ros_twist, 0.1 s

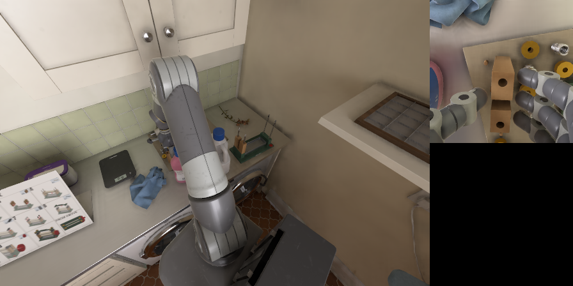R 570 -188 88, 0 0 -100, 90 -44 0, 33, tips 0 -29 176, 30 27 178, 0 27 178, -30 28 178. Base. Head -49 49. Camera -9 98 861, 43 -49 -76, -75 -66 0

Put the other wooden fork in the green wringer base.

twist: {linear: {x: 0.000, y: 0.000, z: 0.000}, angular: {x: 0.00, y: 0.00, z: 0.00}}
gripper: {position: 0.023}
thumb: {thumb_x: 0.000, thumb_y: 0.075, thumb_z: 0.004}
index: {index_x: 0.000, index_y: -0.081, index_z: 0.001}
middle: {middle_x: 0.000, middle_y: -0.085, middle_z: -0.001}
ring: {ring_x: 0.000, ring_y: -0.081, ring_z: 0.001}
cmd_vel: {linear: {x: 0.000, y: 0.000}, angular: {z: 0.00}}
head: {pan: 0.00, tilt: 0.00}
